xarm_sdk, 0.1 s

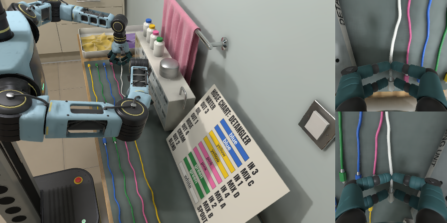R 445 34 823, -1 2 -100, 99 17 0, 0, tips 19 -7 110, 19 9 110, -19 12 109, -19 -13 109. L 451 377 823, 0 -2 -100, -100 7 0, 0, tips 19 7 110, 19 -9 109, -19 -13 109, -19 13 109. Base. Camera 224 -723 1590, 31 65 -69, 93 -34 10
right.set_servo_cartesian([445.3, 34.5, 822.9, -179.7, -1.1, 99.6])
right.set_gripper_position(0)
right.move_thumb(18.6, -6.6, 109.5)
right.move_index(18.6, 8.9, 109.7)
right.move_middle(-18.6, 12.4, 108.8)
right.move_ring(-18.6, -12.7, 108.7)
left.set_servo_cartesian([451.2, 376.6, 823.2, 179.9, -1.2, -93.9])
left.set_gripper_position(0)
left.move_thumb(18.6, 6.5, 109.7)
left.move_index(18.6, -8.5, 109.3)
left.move_middle(-18.6, -12.7, 108.7)
left.move_ring(-18.6, 12.5, 108.5)
base.move(0.0, 0.0, 0.0)

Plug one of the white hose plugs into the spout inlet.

right.set_servo_cartesian([445.0, 32.9, 824.6, -179.7, -1.1, 99.6])
right.move_thumb(18.6, -2.5, 106.8)
right.move_index(18.6, 3.1, 105.9)
right.move_middle(-18.6, 7.9, 106.3)
right.move_ring(-18.6, -8.3, 106.1)
left.set_servo_cartesian([450.9, 374.5, 825.3, 179.8, -1.2, -94.4])
left.move_thumb(18.6, 2.6, 106.9)
left.move_index(18.6, -3.7, 105.7)
left.move_middle(-18.6, -8.2, 106.0)
left.move_ring(-18.6, 8.3, 106.1)
base.move(-0.2, -0.2, 0.0)
